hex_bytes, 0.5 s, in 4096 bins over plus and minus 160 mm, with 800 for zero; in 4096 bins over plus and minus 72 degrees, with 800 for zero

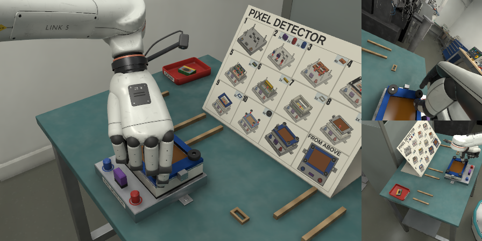R -54 516 549, 1 100 0, 26 0 -97, 21, tips 21 37 176, 22 96 178, 9 63 98, -14 58 86, -31 58 80. Base. Camera 611, -1 59 81, 100 2 0

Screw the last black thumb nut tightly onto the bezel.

80680A7B18027FD547D6C8008008008008008007FC7FA8368017FE8448087E9826800800800
